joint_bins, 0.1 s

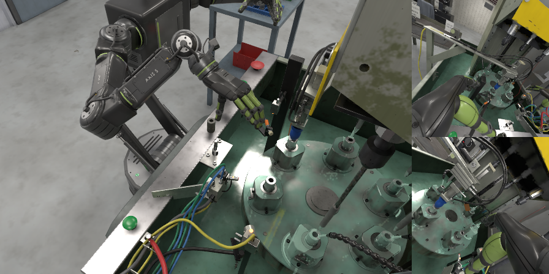R joints 79 58 -44 113 51 -90 30, 535 -313 1164, 33 -20 -92, 94 10 31, 96, tips 15 -12 123, 21 106 124, 4 106 125, -13 107 122, -28 104 102. L joints 79 46 -33 133 73 -87 117, 405 75 1237, 18 -85 -50, -96 -26 10, 96, tips 15 12 123, 21 -106 124, 4 -106 125, -13 -107 122, -28 -104 102. Torso joints 405. Camera 728 -820 1719, -32 56 -76, 86 51 2

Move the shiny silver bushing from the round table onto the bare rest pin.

126 128 127 126 126 131 128 255 128 132 128 128 124 128 128 124 128 128 124 128 128 125 130 128 128 128 128 128 128 128 255 128 128 128 128 128 128 128 128 128 128 128 128 128 128 128 128
